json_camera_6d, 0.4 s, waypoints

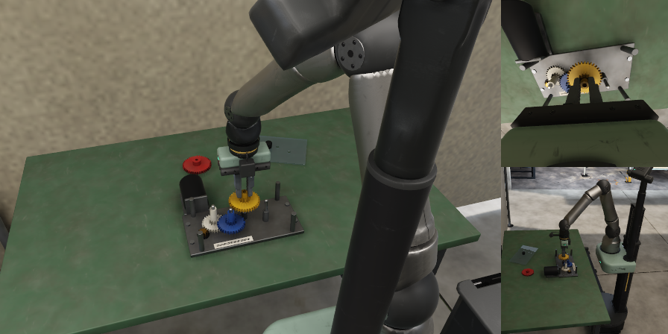R -15 57 986, 0 79 62, 97 -14 18, 15. Base. Camera 750, 0 -79 -62
{"arm": {"position": [-0.015, 0.057, 0.986], "rotation": [-0.226, -0.603, 0.765, 0.974, -0.138, 0.179], "gripper": 0.015}, "base": [0.000, 0.000, 0.000]}

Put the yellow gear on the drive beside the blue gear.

{"arm": {"position": [-0.015, 0.065, 0.991], "rotation": [-0.226, -0.603, 0.765, 0.974, -0.138, 0.179], "gripper": 0.000}, "base": [0.000, 0.000, 0.000]}
